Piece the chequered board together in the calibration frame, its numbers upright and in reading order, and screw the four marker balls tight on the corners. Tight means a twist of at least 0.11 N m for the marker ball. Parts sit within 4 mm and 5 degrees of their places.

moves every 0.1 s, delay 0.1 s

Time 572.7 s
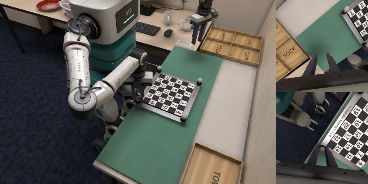C546 R497685411498600500600502494026e454619351 L587663509500600499416500445040e557605577

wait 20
R500500500500509500500
R500500500500525500500
R500500500500535500500
R500500500500538500500
R500500500500539500500
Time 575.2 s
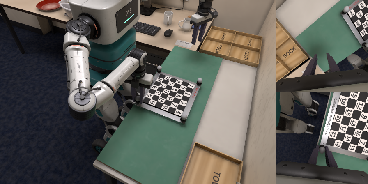C546 R497685411498600501586502450026e453621352 L587663509500600499416500445040e557605577

R500500500500539500500
R500500500500539500500
R500500500500539500500
R500500500500539500500
R500500500499539500500
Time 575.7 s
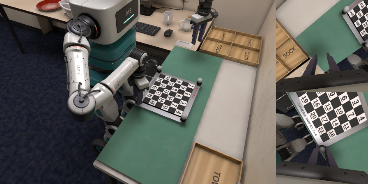C546 R497685412499600502536502407026e452623352 L587663509500600499416500445040e557605577

R500500500499539500500
R500500500500539500500
R500500500500539500500
R500500500499539500500
R500500500499539500500
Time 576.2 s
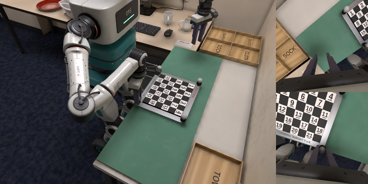C546 R497685413500600501456501410026e451627353 L587663509500600499416500445040e557605577

R500500500500539500500
R500500500500538500500
R500500500499538500500
R500500500500539500500
R500500500500539500500
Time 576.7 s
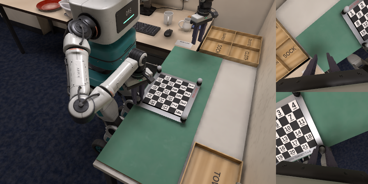C546 R498685413501600501407501464026e450631355 L587663509500600499416500445040e557605577

R500500500499539500500
R500500500500530500500
R500500500500514501500
hold
R500500500500500500500
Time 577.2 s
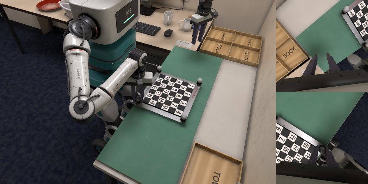C546 R498685413501600500400501506026e450633356 L587663509500600499416500445040e557605577

hold
hold
R500500500500500500515
hold
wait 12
R500500500500493500500
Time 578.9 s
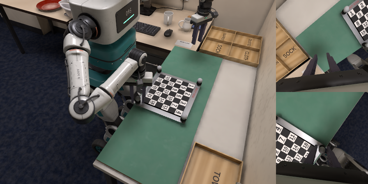C546 R498685413501600500400501506041e450633356 L587663509500600499416500445040e557605577

R500500500500481500500
R500500500500472500500
R500500500500470500500
R500500500500470500500
R500500500501470500500
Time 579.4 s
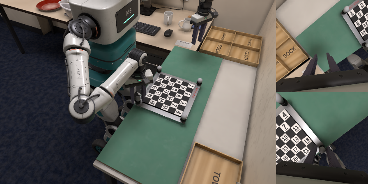C546 R498685413501600500405501469041e451631355 L587663509500600499416500445040e557605577

R500500500501470500500
R500500499500470500500
R500500499500470500500
R500500500500470500500
R500500500500470500500
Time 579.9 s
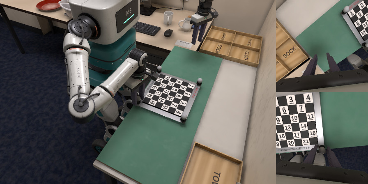C546 R497685413500600501442501418041e451629354 L587663509500600499416500445040e557605577

R500500501500470500500
R500500500501470500500
R500500500501470500500
R500500500500470500500
R500500500500470500500
